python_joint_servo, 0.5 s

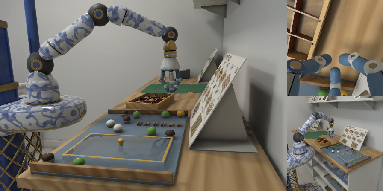R joints -17 47 1 66 -1 66 38, 618 176 101, 0 1 -100, 94 -35 0, 15, tips 0 -15 147, 13 8 147, -14 8 147. Torso joints 505. Base. Camera 729 -1019 307, -20 96 -19, 98 19 -4
arm.servo_j([-0.292, 0.823, 0.022, 1.155, -0.012, 1.157, 0.664])
arm.gripper.move(0.015)
arm.move_thumb(0.000, -0.015, 0.147)
arm.move_index(0.013, 0.008, 0.147)
arm.move_middle(-0.014, 0.008, 0.147)
torso.move(0.505)
base.move(0.000, 0.000, 0.000)

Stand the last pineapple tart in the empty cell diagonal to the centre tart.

arm.servo_j([-0.131, 0.872, -0.021, 1.062, 0.015, 1.202, 0.606])
arm.move_index(0.013, 0.007, 0.147)
